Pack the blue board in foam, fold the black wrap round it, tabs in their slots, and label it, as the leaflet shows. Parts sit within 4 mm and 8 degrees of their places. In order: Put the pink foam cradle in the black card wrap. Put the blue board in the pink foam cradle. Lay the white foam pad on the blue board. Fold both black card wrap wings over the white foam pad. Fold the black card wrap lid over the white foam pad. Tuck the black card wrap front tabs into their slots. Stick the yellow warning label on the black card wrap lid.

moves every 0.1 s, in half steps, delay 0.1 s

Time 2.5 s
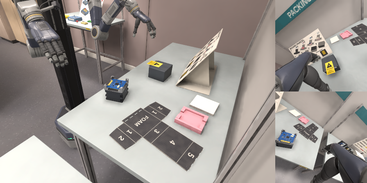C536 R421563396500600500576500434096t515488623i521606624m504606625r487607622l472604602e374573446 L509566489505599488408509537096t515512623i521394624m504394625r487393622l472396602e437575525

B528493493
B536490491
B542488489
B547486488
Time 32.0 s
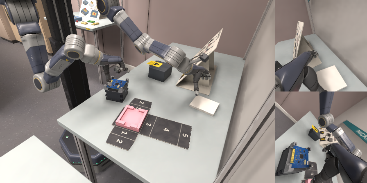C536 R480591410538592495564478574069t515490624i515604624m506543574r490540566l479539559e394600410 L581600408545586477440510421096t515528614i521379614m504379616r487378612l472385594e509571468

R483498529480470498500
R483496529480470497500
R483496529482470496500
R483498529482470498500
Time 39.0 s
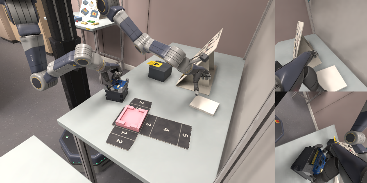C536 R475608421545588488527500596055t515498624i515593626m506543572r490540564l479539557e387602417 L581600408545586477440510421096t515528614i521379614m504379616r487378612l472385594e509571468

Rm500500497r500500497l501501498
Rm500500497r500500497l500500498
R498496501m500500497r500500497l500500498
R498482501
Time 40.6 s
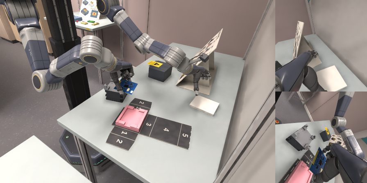C536 R490593390536593492531497595055t515499625i515593626m506544564r490542557l478542552e407586391 L581600408545586477440510421096t515528614i521379614m504379616r487378612l472385594e509571469

R524584453505504507500
R518582462502504506500
R515568469501504504500
R510548480501502504500
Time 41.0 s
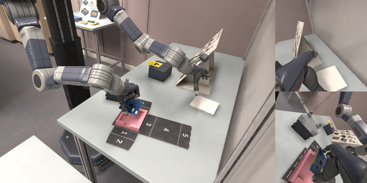C536 R496612379530595494534495594055t515499625i515593626m506544564r490542557l478542552e410584390 L581600408545586477440510421096t515528614i521379614m504379616r487378612l472385594e509572469

R504526488
R499510496
R498502501
hold
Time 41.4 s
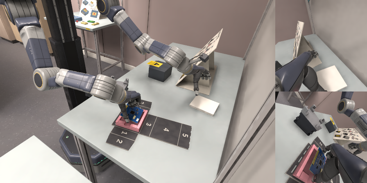C536 R497616377529596495534495594055t515499625i515593626m506544564r490542557l478542552e411583389 L581600408545586477440510421096t515528614i521379614m504379616r487378612l472385594e509572469

hold
R500504500498500505500
R499510498495498510500
R499510498
R500510500
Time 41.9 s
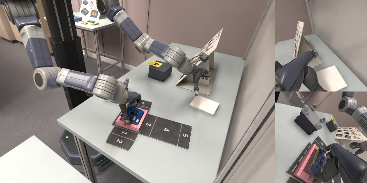C536 R497618377525597493534498594055t515499625i515593626m506544564r490542557l478542552e413581389 L581600408545586477440510421096t515528614i521379614m504379616r487378612l472385594e509572469

R500506500
R500502500
hold
Rt500506501i500494501
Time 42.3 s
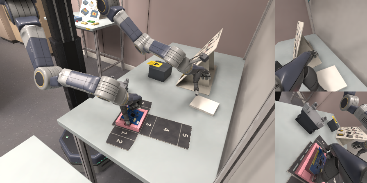C536 R497619376525597493534498594055t515499625i515593626m506544564r490542557l478542552e413581389 L581600408545586477440510421096t515528614i521379614m504379616r487378612l472385594e509572469

Rt500502500i500498500
Rt500499500i500501500
Rt500498500i500502500
Rt500497500i500503500
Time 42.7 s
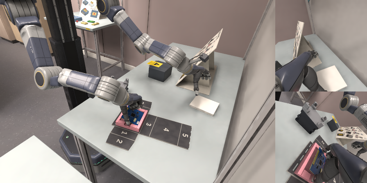C536 R497619376525597493534498594057t515498624i515595626m506544564r490542557l478542552e413581389 L581600408545586477440510421096t515528614i521379614m504379616r487378612l472385594e509572469

Rt500497500i500503500
Ri500503500m500499503r500500502l500499502
Ri500502500m500500506r500499504l500500503
R499496503t500499500m500499507r500499503l500498505
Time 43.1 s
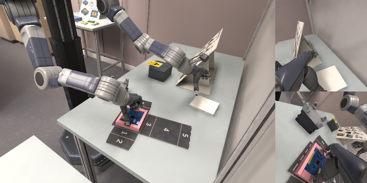C536 R497619376525597493534498594062t515494624i515599626m506544567r490541559l478541554e413581389 L581600408545586477440510421096t515528614i521379614m504379616r487378612l472385594e509572469

R499484503m500500506r500498504l500500503
R498470501m500500504r500498503l500500502
R496464501r500499503l500500502
R494460502r500500502
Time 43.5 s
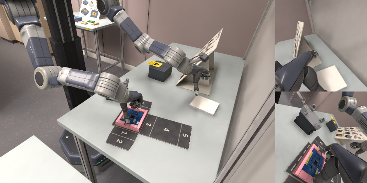C536 R497614377525597493534498594063t515493624i515600626m506544573r490539564l478540557e413580388 L581600408545586477440510421096t515528614i521379614m504379616r487378612l472385594e509572469

R492452503m500500501
R491448503r500501501l501500501
R492458503r500501501
R494472502l501499501
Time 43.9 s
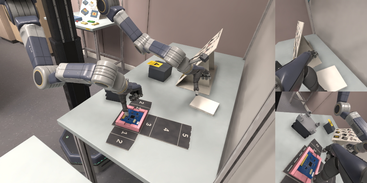C536 R496604377525597493534498594063t515493624i515600626m506544574r490540565l479540559e414579386 L581600408545586477440510421096t515528614i521379614m504379616r487378612l472385594e509572469

Rr500500501
hold
R499498503
hold
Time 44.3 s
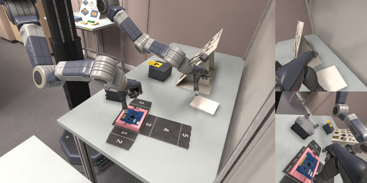C536 R496603377525597493534498594063t515493624i515600626m506544574r490540566l479539560e414578386 L581600408545586477440510421096t515528614i521379614m504379616r487378612l472385594e509572469

L498500501
L502518499
L508538497
L509552497
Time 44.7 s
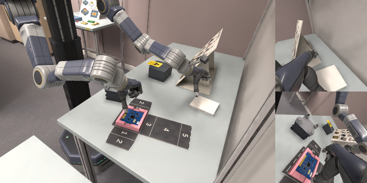C536 R496602377525597493534498594063t515493624i515600626m506544574r490540566l479539560e414578386 L582604407545586477440510421096t515528614i521379614m504379616r487378612l472385594e509572468

R498500501 L511556494
L511554494
L509548495
L508538497
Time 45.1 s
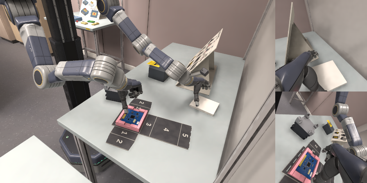C536 R496603377525597493534498594063t515493624i515600626m506544574r490540566l479539560e414578386 L585616406545586477440510421096t515528614i521379614m504379616r487378612l472385594e507571464

L508530497
L506522498
L504518499
hold
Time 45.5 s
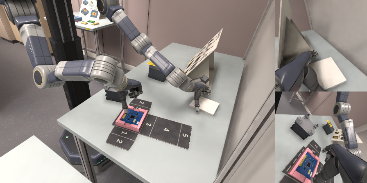C536 R496603377525597493534498594063t515493624i515600626m506544574r490540566l479539560e414578386 L587623405545586477440510421096t515528614i521379614m504379616r487378612l472385594e506569460

hold
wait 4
L497498503
hold
hold
